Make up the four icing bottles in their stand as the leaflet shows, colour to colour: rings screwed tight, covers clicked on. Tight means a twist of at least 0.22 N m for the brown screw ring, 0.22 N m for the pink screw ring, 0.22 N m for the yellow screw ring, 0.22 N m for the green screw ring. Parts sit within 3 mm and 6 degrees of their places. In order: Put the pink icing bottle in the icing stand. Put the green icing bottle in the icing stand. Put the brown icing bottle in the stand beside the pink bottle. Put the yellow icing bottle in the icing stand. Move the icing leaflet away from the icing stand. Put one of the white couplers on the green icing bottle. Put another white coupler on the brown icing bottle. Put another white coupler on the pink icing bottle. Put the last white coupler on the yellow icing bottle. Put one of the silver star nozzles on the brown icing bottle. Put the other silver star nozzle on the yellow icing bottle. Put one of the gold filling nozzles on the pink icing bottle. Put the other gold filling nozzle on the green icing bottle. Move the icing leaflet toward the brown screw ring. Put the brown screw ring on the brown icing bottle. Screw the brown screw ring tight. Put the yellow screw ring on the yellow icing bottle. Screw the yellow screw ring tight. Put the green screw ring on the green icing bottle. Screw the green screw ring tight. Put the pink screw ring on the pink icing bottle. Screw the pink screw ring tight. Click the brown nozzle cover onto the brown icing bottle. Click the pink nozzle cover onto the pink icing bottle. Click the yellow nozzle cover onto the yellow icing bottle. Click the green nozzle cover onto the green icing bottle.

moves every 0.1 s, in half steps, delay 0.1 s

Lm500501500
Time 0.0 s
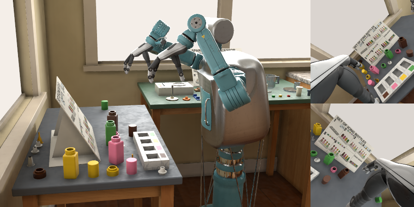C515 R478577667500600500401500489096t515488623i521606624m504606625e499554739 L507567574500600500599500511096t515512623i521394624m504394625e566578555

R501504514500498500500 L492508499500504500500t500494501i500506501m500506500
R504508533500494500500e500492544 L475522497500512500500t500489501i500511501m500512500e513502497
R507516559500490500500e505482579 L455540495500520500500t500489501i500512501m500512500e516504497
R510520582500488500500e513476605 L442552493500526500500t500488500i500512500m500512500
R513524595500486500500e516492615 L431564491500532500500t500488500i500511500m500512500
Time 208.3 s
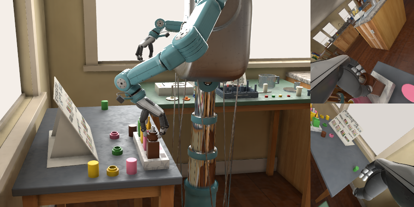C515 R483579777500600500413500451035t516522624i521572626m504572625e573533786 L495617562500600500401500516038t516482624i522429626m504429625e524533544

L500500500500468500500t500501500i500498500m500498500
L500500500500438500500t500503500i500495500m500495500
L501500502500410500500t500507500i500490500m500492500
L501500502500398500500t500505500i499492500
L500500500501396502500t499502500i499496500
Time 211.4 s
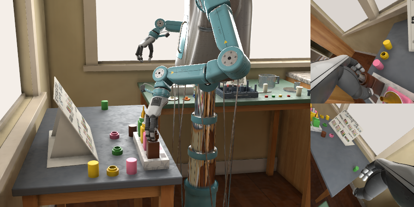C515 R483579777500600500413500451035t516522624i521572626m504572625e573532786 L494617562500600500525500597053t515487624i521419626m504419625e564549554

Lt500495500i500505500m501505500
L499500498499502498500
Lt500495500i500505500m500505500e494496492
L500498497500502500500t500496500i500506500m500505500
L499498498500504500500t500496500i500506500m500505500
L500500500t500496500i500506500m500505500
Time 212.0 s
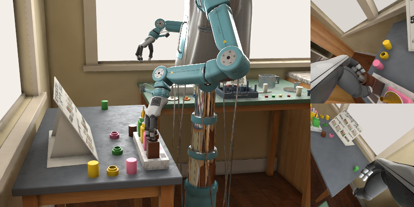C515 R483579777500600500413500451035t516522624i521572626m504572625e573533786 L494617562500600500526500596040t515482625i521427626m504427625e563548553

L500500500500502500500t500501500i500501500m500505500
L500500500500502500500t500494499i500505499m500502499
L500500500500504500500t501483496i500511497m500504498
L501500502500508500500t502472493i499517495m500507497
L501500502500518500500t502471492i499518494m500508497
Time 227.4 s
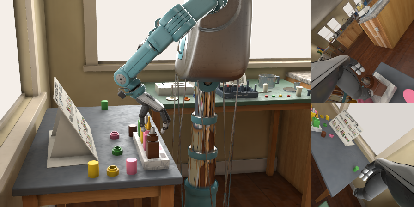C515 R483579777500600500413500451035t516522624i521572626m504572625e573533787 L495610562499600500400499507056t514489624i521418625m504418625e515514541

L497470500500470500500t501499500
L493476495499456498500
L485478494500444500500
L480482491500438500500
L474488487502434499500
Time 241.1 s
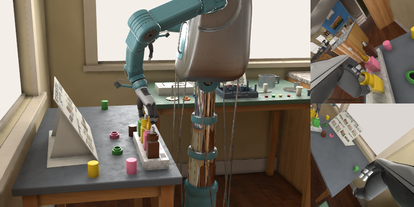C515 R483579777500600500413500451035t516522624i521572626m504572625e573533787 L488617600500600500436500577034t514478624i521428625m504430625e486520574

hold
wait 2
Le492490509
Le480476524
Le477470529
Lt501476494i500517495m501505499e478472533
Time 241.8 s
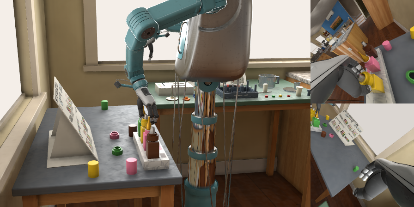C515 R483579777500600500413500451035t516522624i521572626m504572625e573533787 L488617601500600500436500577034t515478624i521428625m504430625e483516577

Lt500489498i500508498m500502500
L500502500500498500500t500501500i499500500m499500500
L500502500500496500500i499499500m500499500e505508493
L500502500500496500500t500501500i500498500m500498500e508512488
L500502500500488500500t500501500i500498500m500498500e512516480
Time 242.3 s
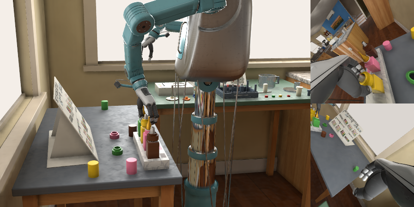C515 R483579777500600500413500451035t516522624i521572626m504572625e573532787 L488617601500600500435500576038t514481624i521427625m503429625e482515579

L500500500500474500500t500503500i500496500m500496500e517520473
L502500499500448500500t501508500i500493500m500492500e527524460
L502500499500418500500t501506500i500495500
L502500499500402500500m501495500
L501500502501398502500
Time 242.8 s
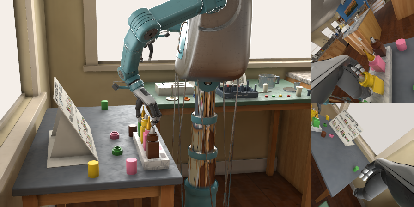C515 R483579777500600500413500451035t516522624i521572626m504572625e573532786 L488617601500600499407500537052t515487624i521420625m503421625e489520568

L500500503503398500500
L501500502502398499500
L500500500500398500500
L501500502501398502500
L501500502501398502500
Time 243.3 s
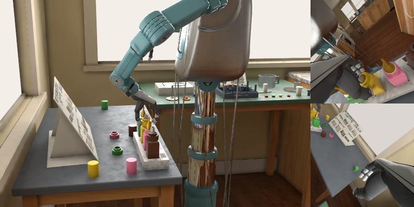C515 R483579777500600499413499451035t516522624i521572626m504572625e573532786 L488617601500600499417500445053t515487624i521420625m504419625e502520552

L500500503503398500500e557484446
L500500503503398500500
L498498501500398500500
L500498503501416502500
L503498503501442502500
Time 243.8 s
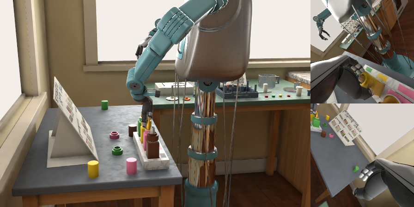C515 R483579777500600500413499451035t516522624i521572626m504572625e573533787 L488617601500600500502500400053t515487624i521420625m504419625e515516541

L501500502501456502500
L500500503501460502500t500499500
L501500504502460499500
L498498504502464499500e448462522
L496498498500466500500e481482508
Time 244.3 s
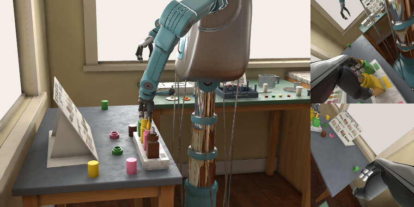C515 R483579777500600500413500451035t516522624i521572626m504572625e573533787 L488617602500600501537501407052t515487624i521420625m504419625e509509543

L500502497498468501500e503500497
L503502497498470501500
L502500499500470500500
L498500501500470500500e511506494
L498500501500464500500e519516492
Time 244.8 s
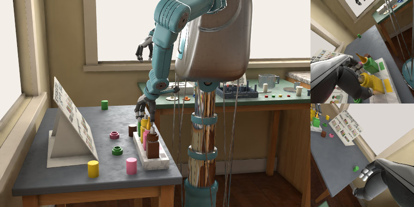C515 R483579777500600500413500451035t516522624i521572626m504572625e573532787 L487617602500600500562501422052t515487624i521420625m504419625e510510542

L498500501500438500500e534534488
L498500501502412499500e548554489
L500500497500400500500e541566500
L500498497498398501500
L499500498500398500500
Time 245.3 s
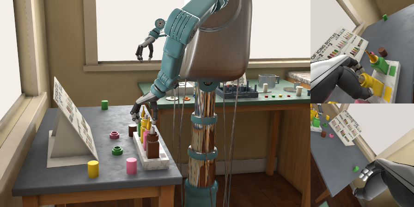C515 R483579777500600500413499451035t516522624i521572626m504572625e573533787 L487617601500600500600500491052t515487624i521420625m504419625e518523542

L497500500501396502500e481562546
L498500501500396503500
L498500501498396501500e478560556
L498500501498396501500
L498498501498396501500
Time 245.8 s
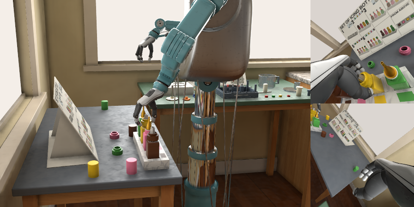C515 R483579777500600500413500451035t516522624i521572626m504572625e573532787 L487617601500600501571499570052t515487624i521420625m504419625e514539555

L498500501500396500500e493544549
L498500501500400500500
L498500501498416501500
L500500500498438501500
L499500498500466500500
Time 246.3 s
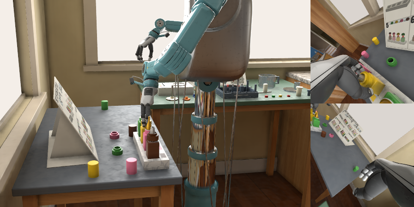C515 R483579777500600500413500451035t516522624i521572626m504572625e573532787 L488617601500600500492500600052t515487624i521420625m504419625e514548565

hold
hold
hold
L500500500498502501500t500495500i500505500m500505500
L500498500
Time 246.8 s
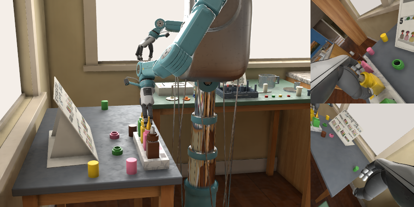C515 R483579777500600500413500451035t516522624i521572626m504572625e573532787 L487617600500600500483500599050t515486624i521421625m504420625e514549565

L500498500498504501500t500495500i500505500m500505500
L497498500t500496500i500505500m500505500e493494498
L499498498500502500500t500496500i500505500m500505500
L500500500500502500500t500496500i500502500m500505500
L500500500500504500500t500501500i500499500m500505500
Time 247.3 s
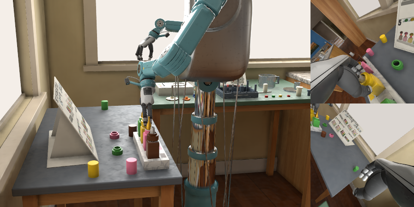C515 R483579777500600500413500451035t516522624i521572626m504572625e573533787 L487617600499600499486501599038t515481625i521427626m504428625e513548565

Lt500491498i500507498m500502499
L500500500500504500500t501481496i500514497m500505498
L500500500500506500500t501483496i500511498m500504498
L500500500500518500500t501483496i499511498m500505498
L498500501500534500500t501482496i499512497
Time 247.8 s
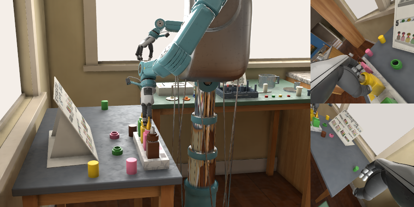C515 R483579777500600500413500451035t516522624i521572626m504572625e573533787 L487617600499600499494501600035t516479624i521428625m504429625e513547564

L498500501500554500500m500506498
L498500501500572500500e495472471
L498500501500588500500
L498500501499598498500t501479495i499514497
L500500503499602498500t501476494i499516496m501507498e507450451
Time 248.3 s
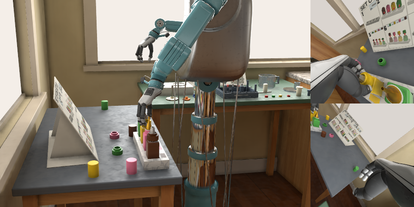C515 R483579777500600500413500451035t516522625i521572626m504572625e573533787 L487617601500600499560501580035t516479624i521428625m504429625e513540556

L501500502500604500500t501474493i499517496m501508498
L500500500502604499500
L500500500502604499500e520436448
L498500501500604500500
L501500502500602500500
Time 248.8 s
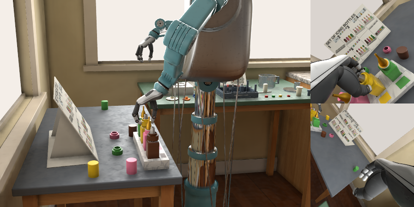C515 R483579777500600500413499451035t516522624i521572626m504572625e573533787 L487617601500600499600500495035t515479624i521429625m504429625e518524543

L500502500502602499500
L500502500502604499500e512460480
L500502500502604499500
L498502501502604499500
L497502503502602499500
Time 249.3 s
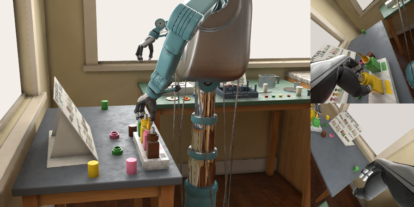C515 R483579777500600500413500451035t516522624i521572626m504572625e573533787 L488617602499600500552500415035t515479624i521429625m504429625e516512539

L497500500500602500500
L497500500500604500500e430486547
L498502501499604498500e450506540
L500502500497604497500e465524536
L498502501499602498500e472536535
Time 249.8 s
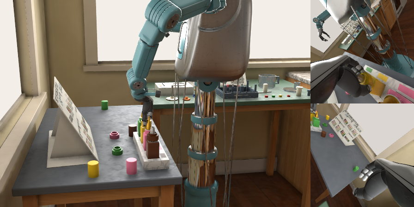C515 R483579777500600500413500451035t516522624i521572626m504572625e573533787 L488617601500600500450500413035t515478624i521429625m504429625e501510549

L498502501499602498500e473540540
L498502501497604500500e467532548
L498502504500604500500
L497502505500602500500
L497502505499602498500e464516560
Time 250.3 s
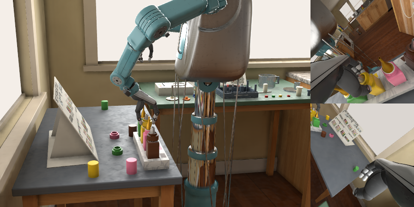C515 R483579777500600500413500451035t516522624i521572626m504572625e573533787 L488617600500600500402500482034t515478624i521429625m504429625e491517562

L498502504499604498500
L498502504500604500500e478514546
L498502504500600500500e488516533
L499500506500582500500e493516523
L499502506500562500500
